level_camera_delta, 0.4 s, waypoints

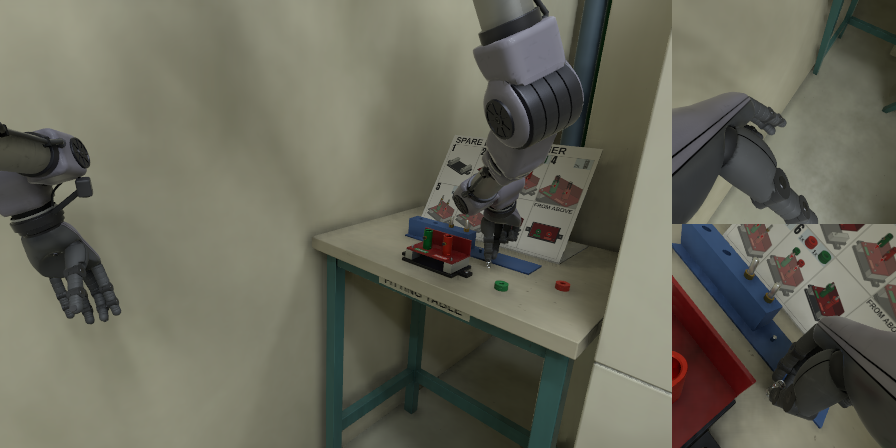R 364 360 918, 1 100 0, 47 0 88, 5, tips 15 35 124, 21 57 125, 5 54 125, -11 40 62, -27 38 56. L -362 318 567, 40 79 -46, 12 -54 -83, 96, tips 15 12 123, 26 -105 124, 5 -106 125, -16 -106 122, -40 -102 103. Base. Camera 1253, 0 30 95, 100 -1 0

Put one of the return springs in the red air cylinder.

R500496500500500500495t501505499i500496499m500499499r500501498l500500498 L500500500 B500500500
